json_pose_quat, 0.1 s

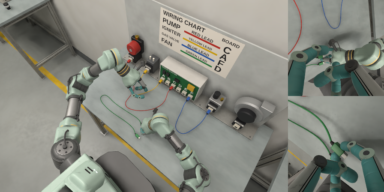R 403 170 914, -8 45 -89, -7 -89 -45, 23, tips 0 28 103, 18 8 150, -10 4 148. L 484 222 1149, 24 -59 -77, 33 -70 64, 36, tips 0 -29 102, 21 -12 147, -21 -12 147. Base. Camera 155 -128 1896, 35 39 -85, 71 -71 -3
{"right": {"position": [0.403, 0.170, 0.914], "rotation": [0.230, -0.972, 0.024, 0.046], "gripper": 0.023, "thumb": [0.000, 0.028, 0.103], "index": [0.018, 0.008, 0.150], "middle": [-0.010, 0.004, 0.148]}, "left": {"position": [0.484, 0.222, 1.149], "rotation": [0.334, 0.919, 0.202, 0.057], "gripper": 0.036, "thumb": [0.000, -0.029, 0.102], "index": [0.021, -0.012, 0.147], "middle": [-0.021, -0.012, 0.147]}, "base": [0.000, 0.000, 0.000]}

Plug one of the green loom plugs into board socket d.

{"right": {"position": [0.423, 0.167, 0.968], "rotation": [0.272, -0.955, -0.030, -0.115], "gripper": 0.007, "thumb": [0.000, 0.028, 0.102], "index": [0.010, 0.007, 0.147], "middle": [-0.001, 0.004, 0.144]}, "left": {"position": [0.482, 0.219, 1.149], "rotation": [0.332, 0.924, 0.182, 0.049], "index": [0.021, -0.011, 0.147]}}
